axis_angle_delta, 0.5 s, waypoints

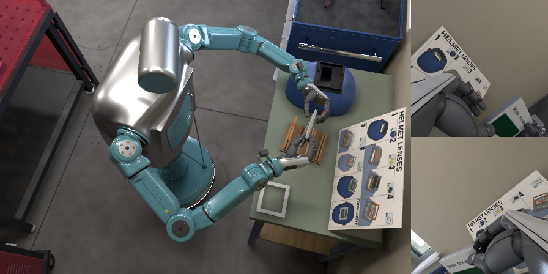R 601 36 1137, 3 100 -8, 100 -3 -2, 2, tips 15 38 124, 20 56 125, 4 56 125. L 603 151 1086, 1 -99 12, -100 -1 2, 26, tips 15 -27 125, 21 -67 125, 4 -67 126. Base. Camera 540 -511 2244, -21 35 -91, 92 39 -6

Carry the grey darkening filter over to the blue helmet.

right position: 0.0 0.0 0.1; rotation: -0.99 -0.10 0.03 0.6; gripper: 0.0; thumb: 0.4 3.7 -2.1; index: -0.1 -2.6 -1.4; middle: 0.1 -1.4 -0.7
left position: -0.1 -1.5 0.1; rotation: -0.89 0.43 0.18 0.1; gripper: 2.5; thumb: 0.0 0.0 0.0; index: 0.0 0.1 0.0; middle: 0.0 0.1 0.0
base: 0.0 0.0 0.0
